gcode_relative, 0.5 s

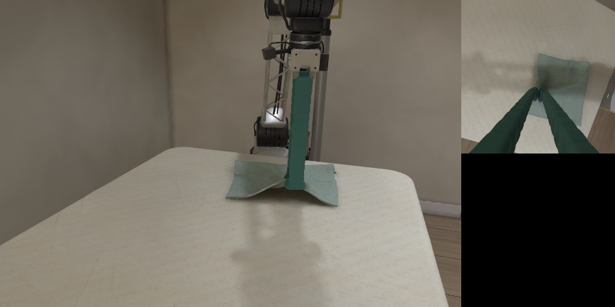R 914 260 900, -10 -3 -99, -96 -26 11, 4. Camera 1768 397 1237, -90 -32 -31, -34 94 0

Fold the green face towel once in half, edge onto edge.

G91 G1 X77.3 Y21.1 Z-3.5 A-0.7 B2.2 C0.1 S4.1
